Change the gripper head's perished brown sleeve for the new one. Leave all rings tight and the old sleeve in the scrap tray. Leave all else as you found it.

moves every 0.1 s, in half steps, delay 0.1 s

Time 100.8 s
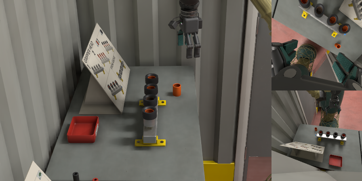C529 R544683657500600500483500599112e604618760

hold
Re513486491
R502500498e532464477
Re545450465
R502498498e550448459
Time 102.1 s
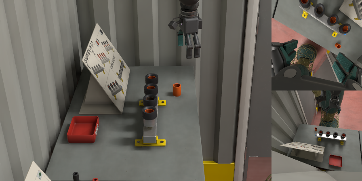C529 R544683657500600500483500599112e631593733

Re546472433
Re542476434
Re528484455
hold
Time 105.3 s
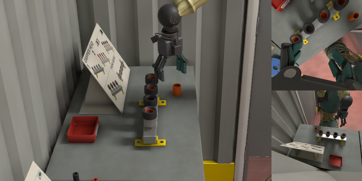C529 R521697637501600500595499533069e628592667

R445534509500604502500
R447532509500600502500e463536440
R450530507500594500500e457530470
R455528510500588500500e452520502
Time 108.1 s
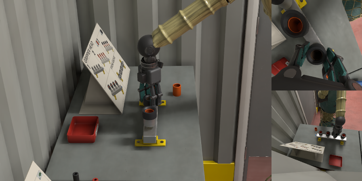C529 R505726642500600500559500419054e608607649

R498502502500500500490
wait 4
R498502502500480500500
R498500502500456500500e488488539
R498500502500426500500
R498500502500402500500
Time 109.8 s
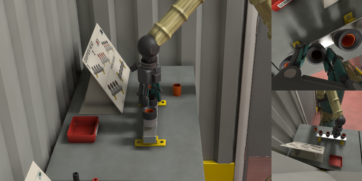C529 R505726642500600501560500580054e592605695

R502498504498390500500
R502498504500392500500e461534588
R504498504500392500500
R504498504500392498500
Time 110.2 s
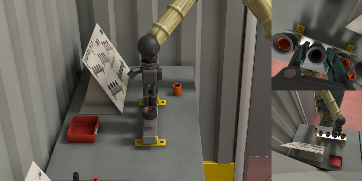C529 R505726642499600500481500598054e584612713

R504498506500390498500
R504498506500392498500e464548570
R502498508500392500500
R502498508500390500500
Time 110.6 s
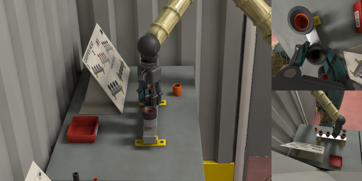C529 R505726641499600500415500552054e577622726

R502498508502392500500e469550552
R502498508502392500500e469550548
R501498510502392500500e474546541
R499498510502396500500e476544535
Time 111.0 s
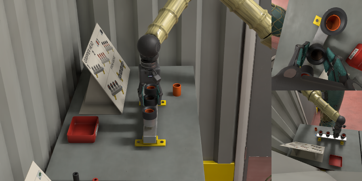C529 R505726641500600499404500472054e570632736

R499498510502414500500
R499498510502434500500
R499498510502464500500
hold
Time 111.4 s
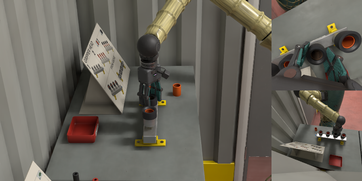C529 R505726641501600499436500423054e567638740

hold
R500500502500500500500
hold
hold
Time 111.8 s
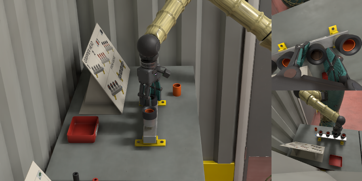C529 R505726641501600499437500422054e567638740

hold
R500500500500500500500
hold
hold
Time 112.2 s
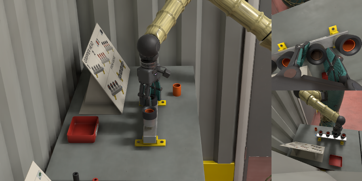C529 R505726641501600499438500422054e567638740

hold
R500500500500500500500
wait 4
R500498504502524500510
R500498506502550500500
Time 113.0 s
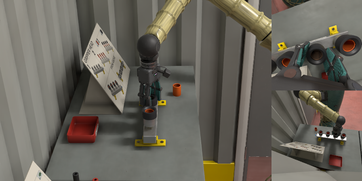C529 R505726641501600499433500426054e567637739

R500498506502576500500e517470483
R500498502500598500500
R500500498500608500500
R502498496500608500500e526454459
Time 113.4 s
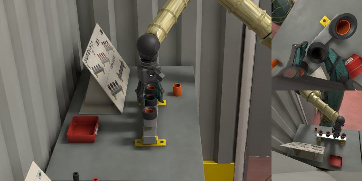C529 R505726642500600499401500485064e572629734

R502498498500608500500
R500500500500610500500
R500498500500608500500e531456448
R502498498500608500500
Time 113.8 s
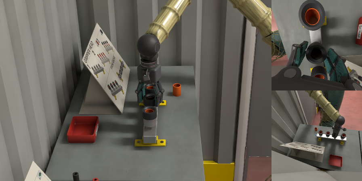C529 R505726642500600500422500562064e579619723

R502500500500608500500
R500498498500608500500e533460434
R500498496500608500500
R500500500500608498500
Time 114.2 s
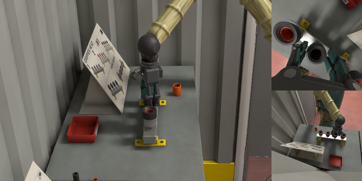C529 R505726642500600500493500600064e586610709

R500500500500608498500e536472424
R500498498500608500500
R502500500500608500500
R502500498500606500500e534482416
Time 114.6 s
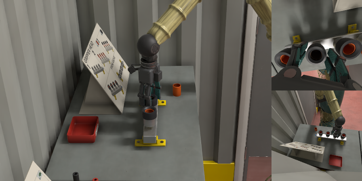C529 R505726642500600500569500572064e595604691

R500500498500608500500
R500500500500608500500e533496412
R500500498500608500500
R500500498500608500500
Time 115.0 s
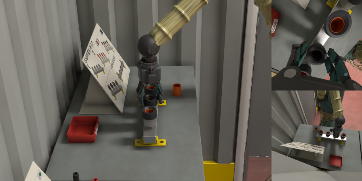C529 R505726642500600500600500498064e602603671

R500500498500606498500e527510411
R500500500500604498500
R500500500500586500500
R502500500502562500460e514514453
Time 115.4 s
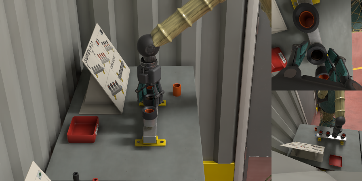C529 R505726642500600500571500429064e607606653

R502500500502514500460
R500500502500466500460
R500500500500428500490
R500500500500402500490
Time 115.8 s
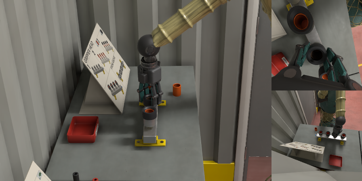C529 R505726642500600501581500442053e606605657

R500500500500390500490
R500498500500390500500e469488597
R500498500500392500500
R500498502498392500500
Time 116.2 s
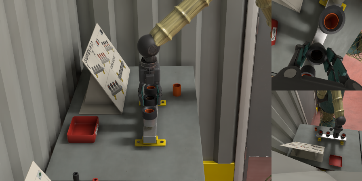C529 R505726642500600501598500521053e600603676

R500498502498392500500e465506596
R500498502500392500500
R500498504500392500500e465518594
R500498504498392500500
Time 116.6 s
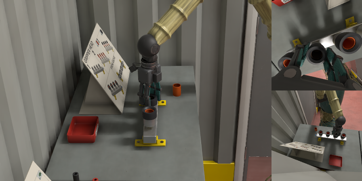C529 R505726642500600501550500587053e592605696

R500498504500394500500
R502498504500394500500e464532582
R502498504500392500500
R502498506500392500500
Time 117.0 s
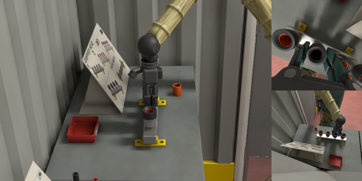C529 R505726642500600500471500596053e584612713

R502498506500392500500e462544570
R502496506500392500500
R502496506500392500500
R502496506500392500500e467550556
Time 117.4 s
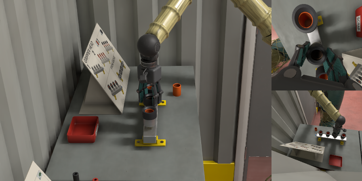C529 R505726641500600500410500543053e577621727

R502496506500392500500
R502496506500392500500
R500496508502392500500e474546541
R500496508502396502500e476546537
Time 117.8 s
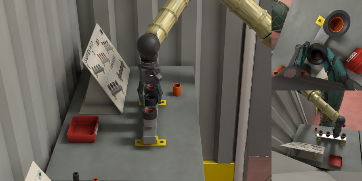C529 R505726641501600500407500462053e570632736

R500496508500414502500
R500496508500436500500
R500498508500464502500
hold
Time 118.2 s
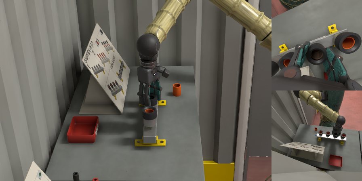C529 R505726641501600500437500423053e567638740

hold
R500500502500500500500
hold
hold
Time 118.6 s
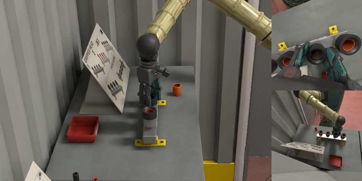C529 R505726641501600499438500422053e567638740

hold
R500500500500500500500
hold
hold
hold
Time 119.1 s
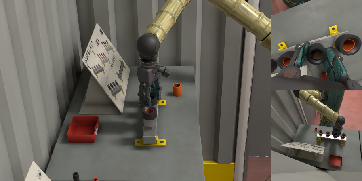C529 R505726641501600499438500421053e567638740

R500500500500500500500
hold
hold
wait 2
R500498502502526502511
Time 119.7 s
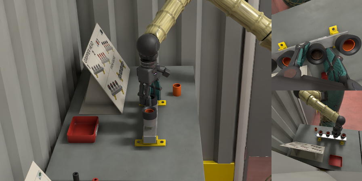C529 R505726641501600499439500421053e567638740

R500498506502550502500
R500498506500576500500e519470485
R502498500500598500500
R502498498500608500500e524456465
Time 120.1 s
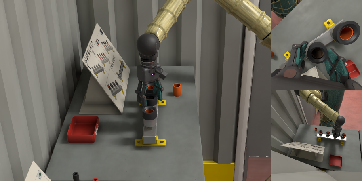C529 R505725643500600500407500464064e571631736

R502498496500610500500
R502500498500608500500
R500500500500608500500e528456453
R500498498500608500500
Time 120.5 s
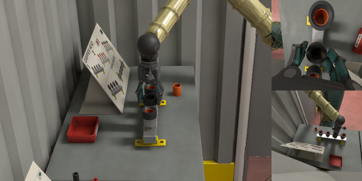C529 R505726642500600500411500545064e577621727

R500498498500608500500
R502498498500608500500e533458438
R502498498500608500500
R500500500500608500500
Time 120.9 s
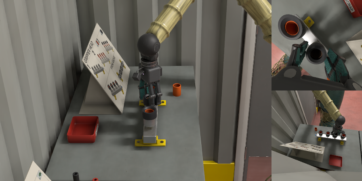C529 R505725642500600500473500596064e585612713

R500500500500608500500e536466426
R500498498500608500500
R500498498500608500500
R502500498500608500500e534480416
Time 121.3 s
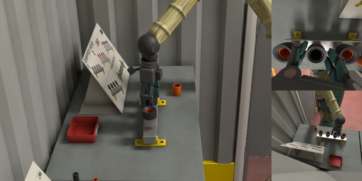C529 R505725642500600500553500585064e593605695

R502500498500608500500
R500500500500608500500
R500500500500606500500
R500500498500608500500e528502415
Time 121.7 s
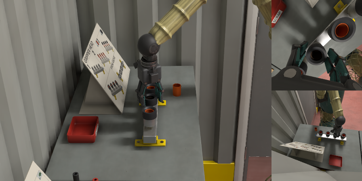C529 R505725642500600500598500519064e601602676

R500500498500608500500
R500500500500608500500
R502500498500604500500
R502500498500586500500
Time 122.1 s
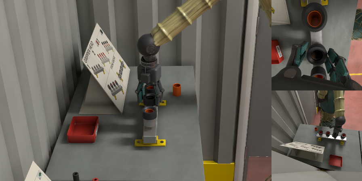C529 R505725642500600500580500441064e607605656

R500500500500560500460
R500500502500514500460
R500500500500468500460e490490534
R500500500500428500490
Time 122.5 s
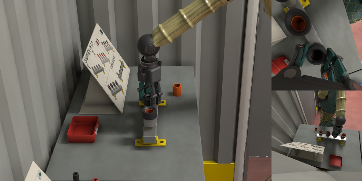C529 R505725642500600500571500430053e608606654

R500500502500402500490
R500498502500392500490
R500498502500390500500e471490597
R500498500500392500500
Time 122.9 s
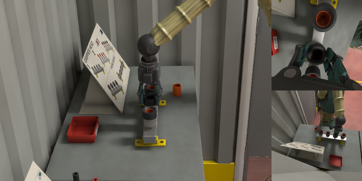C529 R505725642500600501600500500053e602603672

R500498502500392500500
R500498502500392500500e465504598
R500498504500392500500
R500498504498392500500
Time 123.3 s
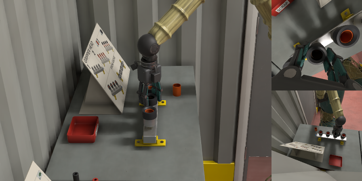C529 R505725642500600501567500574053e594604691

R500498504500392500500
R500498504500392500500e463528588
R500498504500394500500
R500498506500392500500
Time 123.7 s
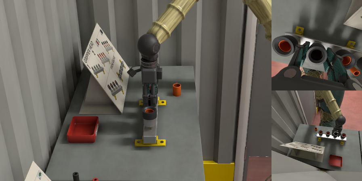C529 R505725642500600500491500600053e586610709

R500498506500392500500e464542578
R500496506500394500500
R500496506500392500500
R500496506500392500500e467546560
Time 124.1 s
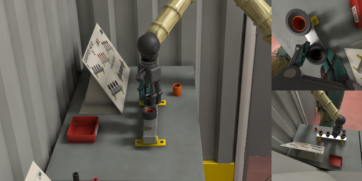C529 R505725641500600500421500561053e579619724

R500496506500392500500
R500496506500392500500e469548550
R500496506500392500500
R500496506500392502500
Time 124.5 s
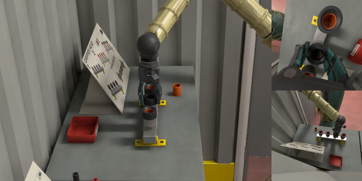C529 R505725641501600499402500482053e572629734

R500496506500396502500e478544535
R500496506500412502500
R500496506500434502500
R500496506500464502500
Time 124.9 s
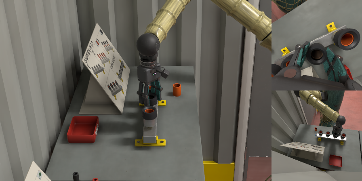C529 R505725641501600500433500425053e568637739

hold
hold
R500500502500500500500
hold
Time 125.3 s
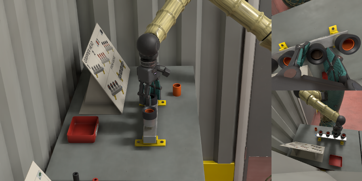C529 R505725641501600500438500422053e567638740

hold
hold
R500500500500500500500
hold
hold
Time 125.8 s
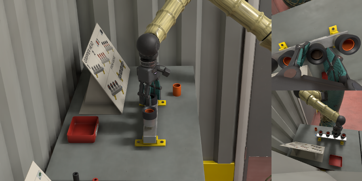C529 R505725641501600500438500421053e567638740

hold
R500500500500506500511
R500498504500524502500
R502498506500546502500
R504498502500574500500e517470483
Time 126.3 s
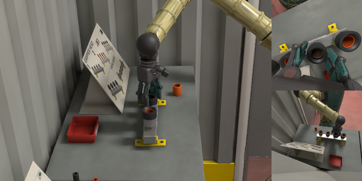C529 R505725642500600499425500433065e569635739

R502498498500598498500
R500498498500608498500e524456465
R502498498500608500500
R502498498500608500500e528454455
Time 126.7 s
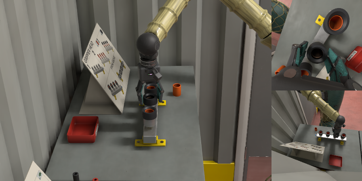C529 R505725642500600499400500505064e574626732

R500498498500608500500
R500500498502608500500e531456448
R500498498500608500500
R500498500500608500500
